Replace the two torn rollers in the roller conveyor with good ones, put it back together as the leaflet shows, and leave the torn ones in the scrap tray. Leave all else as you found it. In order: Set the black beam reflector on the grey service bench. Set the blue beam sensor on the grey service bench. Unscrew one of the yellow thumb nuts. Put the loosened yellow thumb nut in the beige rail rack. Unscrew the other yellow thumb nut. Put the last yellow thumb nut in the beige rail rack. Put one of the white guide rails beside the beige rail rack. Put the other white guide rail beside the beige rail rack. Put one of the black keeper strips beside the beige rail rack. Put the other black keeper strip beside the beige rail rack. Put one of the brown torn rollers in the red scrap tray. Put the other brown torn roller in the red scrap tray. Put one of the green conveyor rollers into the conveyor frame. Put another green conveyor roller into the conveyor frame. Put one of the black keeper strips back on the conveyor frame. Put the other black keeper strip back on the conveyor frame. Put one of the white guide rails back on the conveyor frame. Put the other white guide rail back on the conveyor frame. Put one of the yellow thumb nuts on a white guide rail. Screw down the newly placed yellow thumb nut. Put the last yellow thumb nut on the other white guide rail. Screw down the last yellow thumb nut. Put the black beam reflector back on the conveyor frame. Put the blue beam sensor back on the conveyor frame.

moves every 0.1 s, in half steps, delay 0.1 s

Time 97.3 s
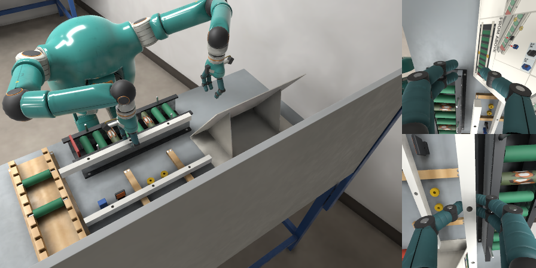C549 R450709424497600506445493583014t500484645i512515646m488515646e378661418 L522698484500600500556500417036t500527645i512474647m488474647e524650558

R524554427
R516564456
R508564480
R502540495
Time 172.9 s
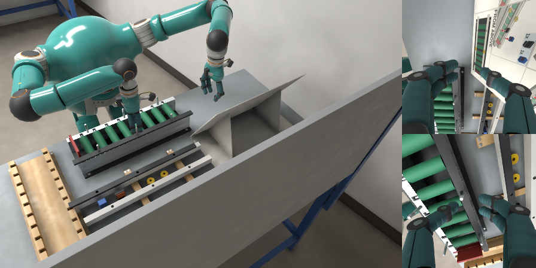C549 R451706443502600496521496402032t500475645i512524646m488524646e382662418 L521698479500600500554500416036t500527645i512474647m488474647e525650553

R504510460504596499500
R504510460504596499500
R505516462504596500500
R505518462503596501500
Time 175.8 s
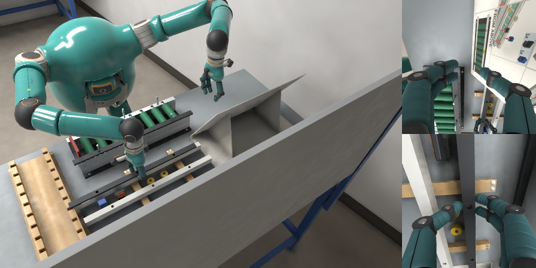C549 R455731411496600505445494583018t500482646i512517646m488517646e383669417 L521698479500600500554500416036t500527645i512475647m488474647e525650553

Rt500530483i500477489m500476489
Rt500528484i500477489m500477489
R500496500t500528484i500476489m500475489
R500478500
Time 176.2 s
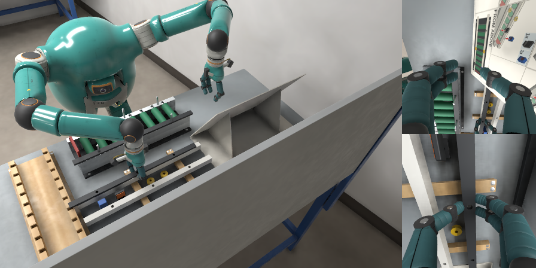C549 R455731411496600505445494583013t500485644i512516646m488516646e383669417 L521698479500600500554500416036t500527645i512475647m488474647e525650553

R501456502
R500432506
R497416516
R489420538
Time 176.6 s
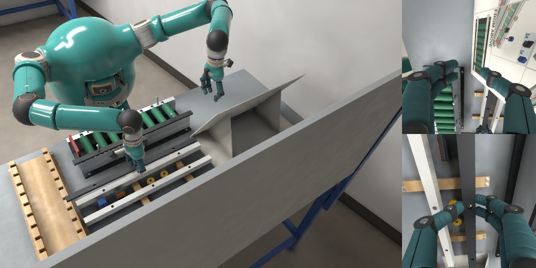C549 R455720412497600505445494583013t500485644i512515646m488515646e383665418 L521698479500600500554500416036t500527645i512475647m488474647e525650553

R481436563
R476454579
R474468591
R472480596502500499500
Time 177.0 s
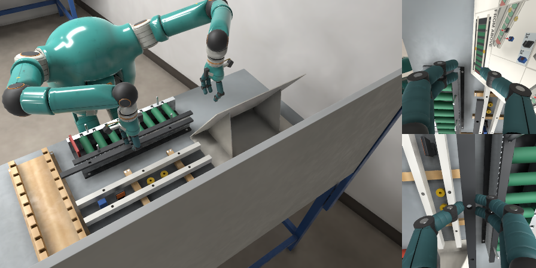C549 R450708426497600504445494583013t500485644i512515646m488515646e379657419 L521698479500600500554500416036t500527645i512475647m488474647e525650553

R472486596e482474504
R472490596e493472509
R472492596
R472498596
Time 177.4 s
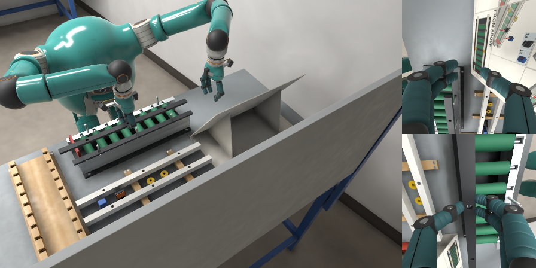C549 R444705447497600504445495583013t500485644i512515646m488515646e375651420 L521698479500600500554500416036t500527645i512475647m488474647e525649553

R474500591
R479510570
R487516545
R493512522
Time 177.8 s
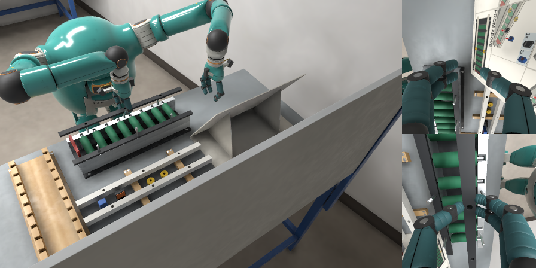C549 R438707465497600504445495583013t500485644i512515646m488515646e377648422 L521698479500600500554500416036t500527645i512475647m488474647e525649553

hold
hold
hold
R488504515502500499500
R479508529
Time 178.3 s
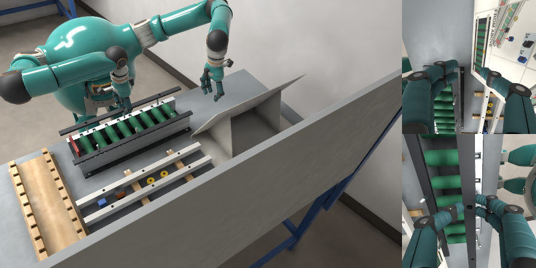C549 R438707466497600505445494583013t500485644i512515646m488515646e378648422 L521698479500600500554500416036t500527645i512475647m488474647e525649553

R482512526
R492514514
R497516503
R500516500t500527485i500475488m500475487
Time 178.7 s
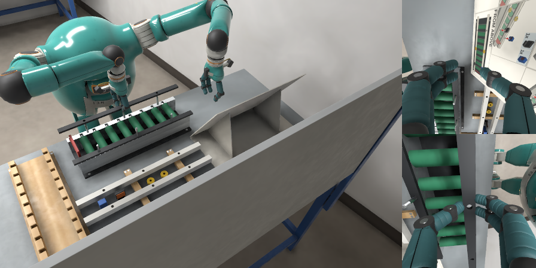C549 R435710471497600505445494583013t500485644i512515646m488515646e377648422 L521698479500600500554500416036t500527645i512475647m488474647e525649553

R500514500
R500512500
R500508500
hold
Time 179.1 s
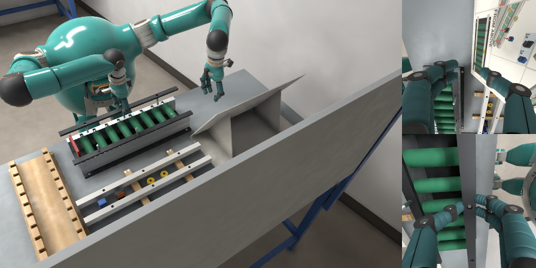C549 R435713471497600505445494583013t500485644i512515646m488515646e378650421 L521698479500600500554500416036t500527645i512475647m488474647e525649553

hold
hold
R500522500
R500546500e507516495
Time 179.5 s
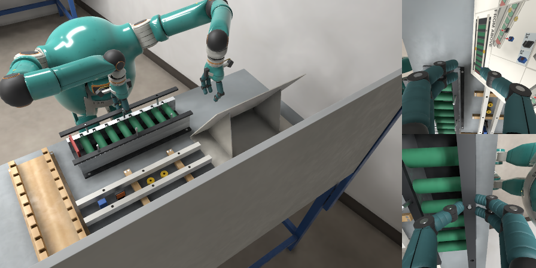C549 R435714471497600505445494583013t500485644i512515646m488515646e378650421 L521698479500600500554500416036t500527645i512475647m488474647e525649553

R500548500
R500534500t500521490i500481492m500481492
R500518500t500507497i500493498m500493498
R500506500t500499500i500501500m500501500
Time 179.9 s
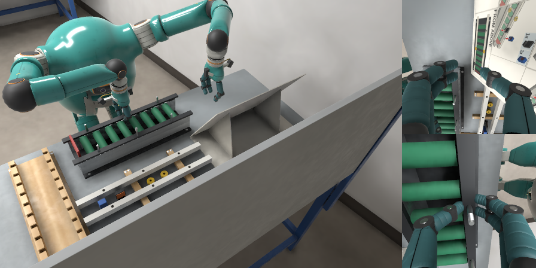C549 R435723471497600506445494583014t500484644i512515646m488515646e380654420 L521698479500600500554500416036t500527645i512474647m488474647e525650553

Rt500498500i500502500m500502500
Rt500498500i500503500m500503500
Rt500497500i500504500m500504500
Rt500494500i500506500m500506500
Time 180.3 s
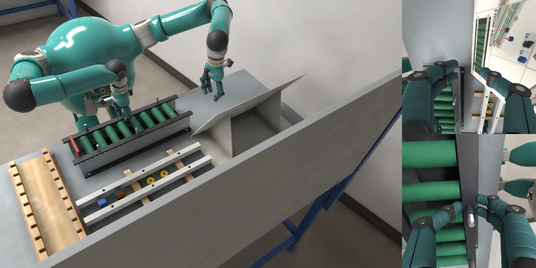C549 R435723471497600506445494583020t500481644i512518646m488518646e380654420 L521698479500600500554500416036t500527645i512475647m488474647e525650553

hold
Rt500497501i500503501
Rt500499501i500502501
Rt500499501
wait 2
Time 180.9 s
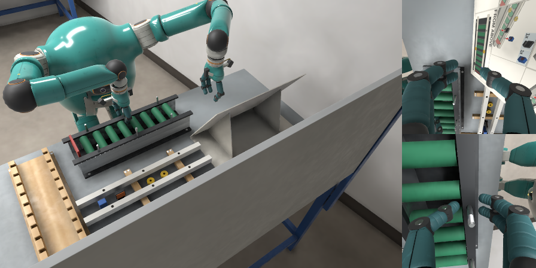C549 R435723471497600506445494583031t500475646i512524647m488523646e380654420 L521698479500600500554500416036t500527645i512475647m488474647e525650553

R500476500
R500452500
R502428495
R507412485
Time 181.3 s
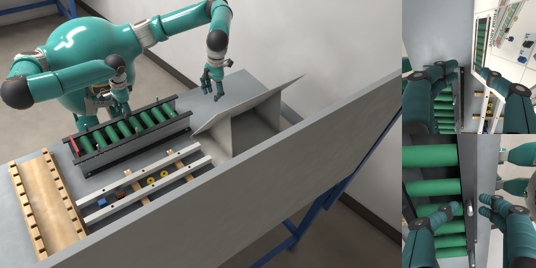C549 R435716471497600506445494583031t500475646i512524647m488523646e379652421 L521698479500600500554500416036t500527645i512474647m488474647e525650553

R517418460
R527440435
R537474416
R543504403e504514494
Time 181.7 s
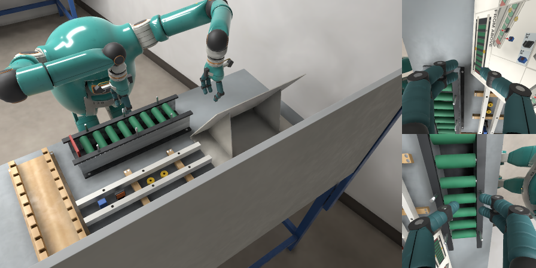C549 R441700458497600506444493583031t500475646i512524647m488523646e375648421 L521698479500600500554500416036t500527645i512475647m488474647e525650553

R543526399498500501500e507524491
R542538401
R542550406
R541556408
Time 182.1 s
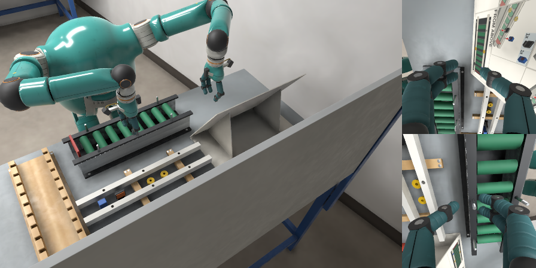C549 R449706439496600506444493583031t500475646i512524647m488523646e377653420 L521698479500600500554500416036t500527645i512475647m488474647e525649553

R539560411
R536560414497500499500
R531554429
R525544446
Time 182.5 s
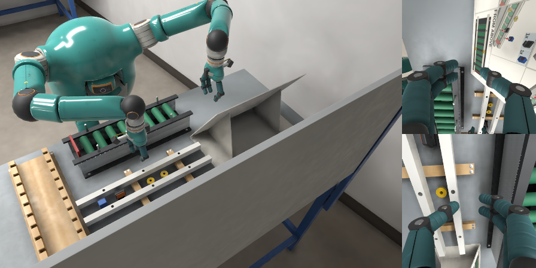C549 R457719419496600506445493583031t500475646i512524647m488523646e384662419 L521698479500600500554500416036t500527645i512474647m488474647e525649553

R515524471
R505508492
hold
R498500501498500501500
